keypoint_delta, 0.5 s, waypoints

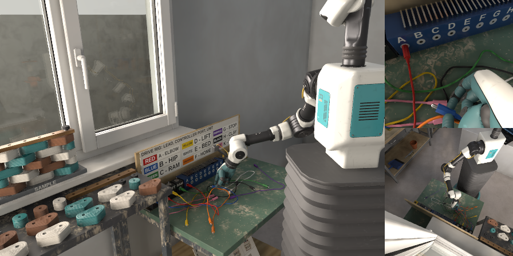R 83 732 1333, -40 81 -43, -13 42 90, 0, tips 17 36 106, 19 57 108, 6 44 63, -10 42 56, -22 41 51. Base. Camera 783, -1 30 95, 100 4 0

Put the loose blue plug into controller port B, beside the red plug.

R501500500445477522464485514t504523484i505478484m500500500r500499500l500500500 B500500500
